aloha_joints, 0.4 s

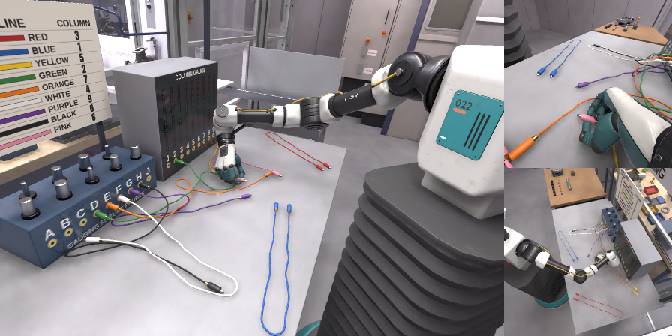R joints 12 56 67 100 -98 -58, 320 -471 -3, -39 31 -87, 62 79 1, 3, tips 18 33 107, 19 58 108, 7 43 74, -10 40 66, -21 39 60. Torso joints 370. Base. Camera 630 297 515, -36 -80 -48, -93 37 8
[0.212, 0.977, 1.164, 1.739, -1.718, -1.020, 0.03, 0.018, 0.033, 0.107, 0.019, 0.058, 0.108, 0.007, 0.043, 0.074, -0.010, 0.040, 0.066, -0.021, 0.039, 0.060, 0.370, 0.000, 0.000, 0.000]

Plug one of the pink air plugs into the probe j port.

[0.182, 1.026, 1.221, 1.799, -1.705, -0.977, 0.00, 0.018, 0.042, 0.102, 0.020, 0.050, 0.103, 0.007, 0.043, 0.070, -0.010, 0.040, 0.062, -0.020, 0.039, 0.056, 0.370, 0.000, 0.000, 0.000]
